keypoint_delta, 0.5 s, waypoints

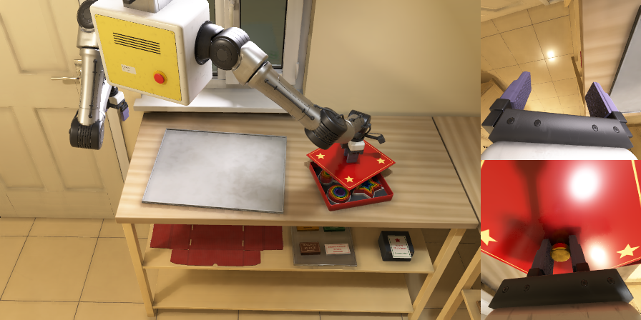R 432 1240 1325, 0 100 0, 11 0 -99, 29. L -513 1171 1507, 0 100 0, 92 0 -40, 94. Base. Camera 1319, 0 69 72, 100 0 0

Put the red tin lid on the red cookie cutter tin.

R495502442513500494486500506 L500500500 B500500500
